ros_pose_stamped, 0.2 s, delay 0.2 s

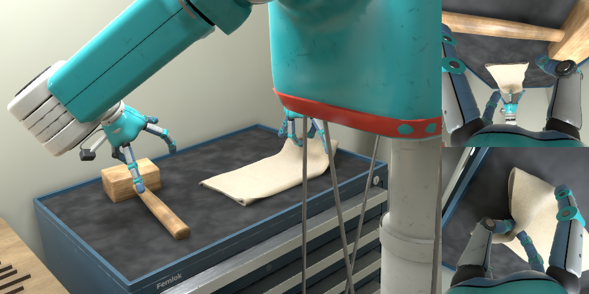R 440 -191 52, -1 -8 -100, 2 100 -8, 3, tips 0 -9 120, 75 0 122, 0 7 118, -85 0 118. L 481 200 126, 0 -54 -84, 74 57 -37, 79, tips 0 46 123, 96 0 108, 0 -46 123, -97 0 108. Camera -422 676 516, 76 -55 -35, -61 -79 -8
right_pose: {position: {x: 0.4395, y: -0.1914, z: 0.0522}, orientation: {x: -0.011, y: -0.999, z: 0.042, w: 0.004}}
right_gripper: {position: 0.0029}
right_thumb: {thumb_x: 0.0000, thumb_y: -0.0090, thumb_z: 0.1201}
right_index: {index_x: 0.0754, index_y: 0.0000, index_z: 0.1217}
right_middle: {middle_x: 0.0000, middle_y: 0.0073, middle_z: 0.1184}
right_ring: {ring_x: -0.0846, ring_y: 0.0000, ring_z: 0.1178}
left_pose: {position: {x: 0.4814, y: 0.1996, z: 0.1265}, orientation: {x: 0.386, y: 0.878, z: -0.260, w: 0.112}}
left_gripper: {position: 0.0795}
left_thumb: {thumb_x: 0.0000, thumb_y: 0.0465, thumb_z: 0.1232}
left_index: {index_x: 0.0963, index_y: 0.0000, index_z: 0.1084}
left_middle: {middle_x: 0.0000, middle_y: -0.0464, middle_z: 0.1235}
left_ring: {ring_x: -0.0968, ring_y: 0.0000, ring_z: 0.1078}

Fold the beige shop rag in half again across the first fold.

right_pose: {position: {x: 0.4410, y: -0.1238, z: 0.1144}, orientation: {x: -0.012, y: -0.990, z: 0.141, w: 0.004}}
right_gripper: {position: 0.0000}
right_thumb: {thumb_x: 0.0000, thumb_y: 0.0161, thumb_z: 0.0996}
right_index: {index_x: 0.0762, index_y: 0.0000, index_z: 0.1218}
right_middle: {middle_x: 0.0000, middle_y: -0.0247, middle_z: 0.0879}
right_ring: {ring_x: -0.0849, ring_y: 0.0000, ring_z: 0.1178}
left_pose: {position: {x: 0.4814, y: 0.2002, z: 0.1265}, orientation: {x: 0.386, y: 0.878, z: -0.260, w: 0.112}}
left_gripper: {position: 0.0800}
left_thumb: {thumb_x: 0.0000, thumb_y: 0.0468, thumb_z: 0.1233}
left_index: {index_x: 0.0958, index_y: 0.0000, index_z: 0.1081}
left_middle: {middle_x: 0.0000, middle_y: -0.0467, middle_z: 0.1235}
left_ring: {ring_x: -0.0973, ring_y: 0.0000, ring_z: 0.1083}
